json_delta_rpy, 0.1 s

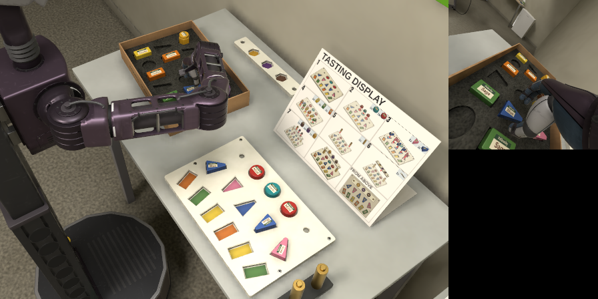R 495 52 89, 0 0 -100, 11 99 0, 46, tips 13 10 104, 20 69 105, 5 68 105, -9 34 56, -18 33 50. Base. Camera -32 -921 1119, 35 52 -78, 83 -55 0

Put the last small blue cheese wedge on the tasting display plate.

{"arm": {"position": {"x": 0.3, "y": 0.6, "z": -3.2}, "rotation": {"roll": 0.0, "pitch": 0.0, "yaw": 0.2}}}
